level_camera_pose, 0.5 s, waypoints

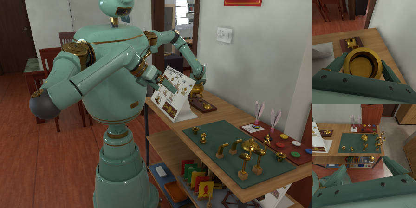R 28 304 822, 68 69 26, 52 -20 -83, 110. L 301 565 1624, 8 71 71, 99 -1 -10, 94. Base. Camera 720, 0 41 91, 100 1 0
R507576455568569526552480417110 L575641656508571571599499490094 B500500500

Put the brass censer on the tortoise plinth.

R507576455567569526552481417110 L575643658508570571599500490084
